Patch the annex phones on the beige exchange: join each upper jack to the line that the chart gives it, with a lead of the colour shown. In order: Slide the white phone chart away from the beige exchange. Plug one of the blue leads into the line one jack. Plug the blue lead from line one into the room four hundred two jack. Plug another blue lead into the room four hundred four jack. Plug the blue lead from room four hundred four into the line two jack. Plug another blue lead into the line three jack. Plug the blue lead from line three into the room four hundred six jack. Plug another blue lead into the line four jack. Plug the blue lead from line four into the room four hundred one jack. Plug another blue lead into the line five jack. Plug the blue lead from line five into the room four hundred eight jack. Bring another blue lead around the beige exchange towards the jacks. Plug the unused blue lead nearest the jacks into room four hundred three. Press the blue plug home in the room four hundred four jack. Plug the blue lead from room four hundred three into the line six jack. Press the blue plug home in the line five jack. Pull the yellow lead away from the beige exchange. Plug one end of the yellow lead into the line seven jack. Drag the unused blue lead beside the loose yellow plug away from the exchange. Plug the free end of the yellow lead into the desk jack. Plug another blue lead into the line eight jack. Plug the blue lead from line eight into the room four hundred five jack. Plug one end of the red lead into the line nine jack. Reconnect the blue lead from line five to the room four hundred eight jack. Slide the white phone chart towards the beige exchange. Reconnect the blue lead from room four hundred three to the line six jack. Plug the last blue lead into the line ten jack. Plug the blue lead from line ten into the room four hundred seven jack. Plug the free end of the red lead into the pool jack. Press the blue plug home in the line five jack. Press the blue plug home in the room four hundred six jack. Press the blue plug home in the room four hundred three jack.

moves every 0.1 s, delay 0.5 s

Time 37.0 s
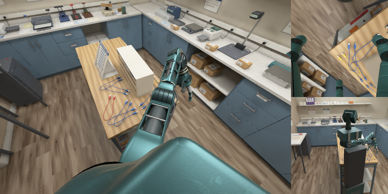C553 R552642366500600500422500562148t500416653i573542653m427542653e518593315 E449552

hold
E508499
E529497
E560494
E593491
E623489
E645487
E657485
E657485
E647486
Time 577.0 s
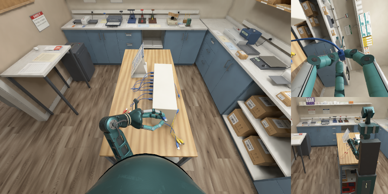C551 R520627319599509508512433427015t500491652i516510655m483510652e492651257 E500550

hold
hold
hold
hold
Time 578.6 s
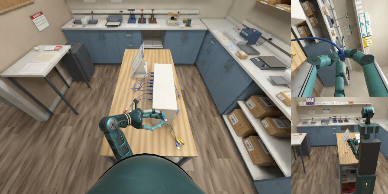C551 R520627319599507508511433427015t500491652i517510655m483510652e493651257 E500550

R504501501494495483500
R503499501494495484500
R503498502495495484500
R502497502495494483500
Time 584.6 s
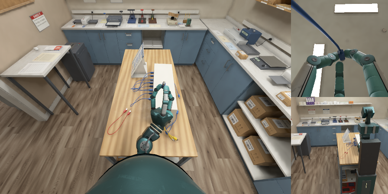C551 R520586329508421561414463465015t500492652i517510655m483510652e503651227 E500550

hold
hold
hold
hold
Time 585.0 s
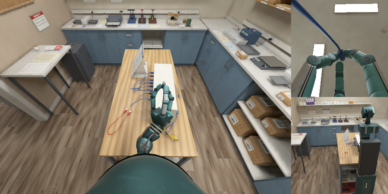C551 R520586329508421561414463465015t500492652i517510655m483510652e503651227 E500550

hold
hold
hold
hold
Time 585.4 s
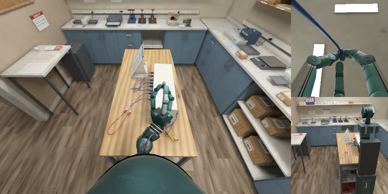C551 R520586329508421561414463465015t500492652i517510655m483510652e503651227 E500550

R499496500501499501500
R499493501501499502500
R498489502501498503500
R496486504501498503500
R494485504501497503500
R493487504501497503500
R493487504
R492487505501499501500
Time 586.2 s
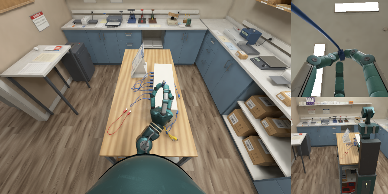C551 R520584329509421560415462463015t500492652i517510655m483510652e503652228 E500550

R491488506500499500500
R491489506500500499500
R491489506500501498500
R490489506
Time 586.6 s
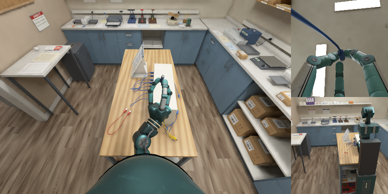C551 R518578330510420560418459460015t500492652i517510655m483510652e503652233 E500550

R490489506
R490489506
R489488505
R488488505
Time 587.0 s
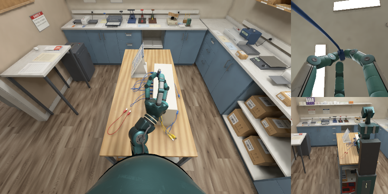C551 R514573333510420559418459459015t500492652i517510655m483510652e503653239 E500550

R489488504501500500500
R490489503
R493491502501500500500
R495494501
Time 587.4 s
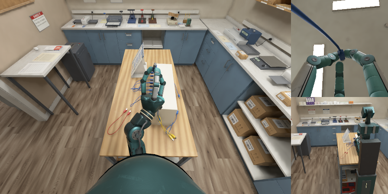C551 R510569335510420559418460460015t500492652i517510655m483510652e501653246 E500550

R498497500
hold
hold
hold
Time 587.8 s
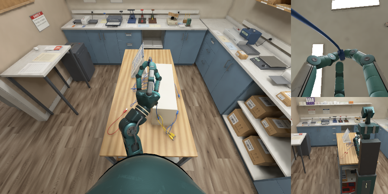C551 R505564336510420559418460459015t500492652i517510655m483510652e499652252 E500550

hold
hold
hold
hold
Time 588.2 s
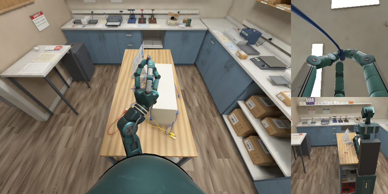C551 R505563337510419558418461459015t500492652i517510655m483510652e498652254 E500550

hold
hold
hold
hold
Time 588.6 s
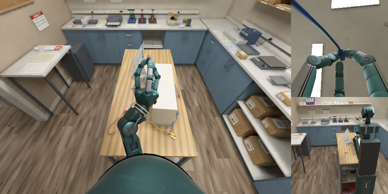C551 R505563337510419558418461459015t500492652i517510655m483510652e498652254 E500550

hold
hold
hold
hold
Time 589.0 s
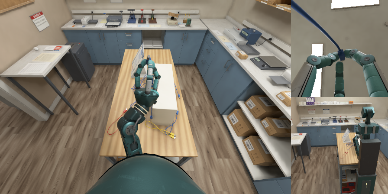C551 R505563337510419558418461459015t500492652i517510655m483510652e498652254 E500550

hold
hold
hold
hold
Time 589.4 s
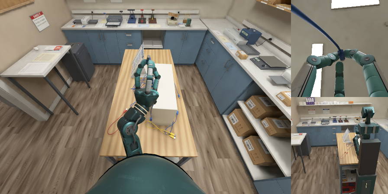C551 R505563337510419558418461459015t500492652i517510655m483510652e498652254 E500550

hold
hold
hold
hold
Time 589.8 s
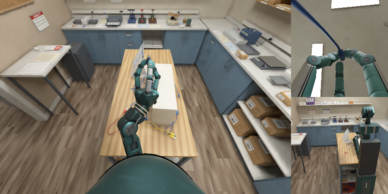C551 R505563337510419558418461459015t500492652i517510655m483510652e498652254 E500550

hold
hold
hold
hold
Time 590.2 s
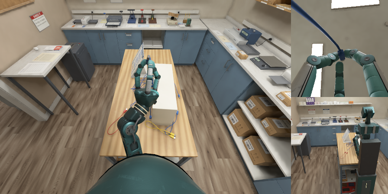C551 R505563337510419558418461459015t500492652i517510655m483510652e498652254 E500550

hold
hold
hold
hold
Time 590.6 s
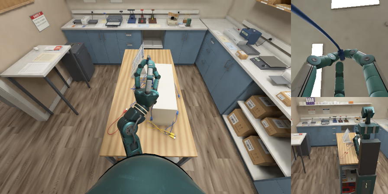C551 R505563337510419558418461459015t500492652i517510655m483510652e498652254 E500550

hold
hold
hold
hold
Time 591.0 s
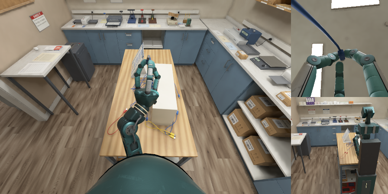C551 R505563337510419558418461459015t500492652i517510655m483510652e498652254 E500550

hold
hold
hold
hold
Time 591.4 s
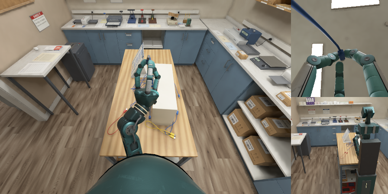C551 R505563337510419558418461459015t500492652i517510655m483510652e498652254 E500550

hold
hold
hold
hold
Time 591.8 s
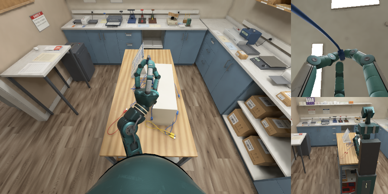C551 R505563337510419558418461459015t500492652i517510655m483510652e498652254 E500550

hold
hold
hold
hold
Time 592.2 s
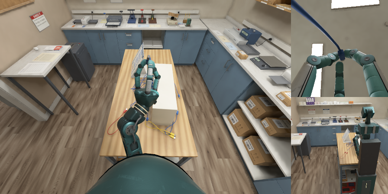C551 R505563337510419558418461459015t500492652i517510655m483510652e498652254 E500550

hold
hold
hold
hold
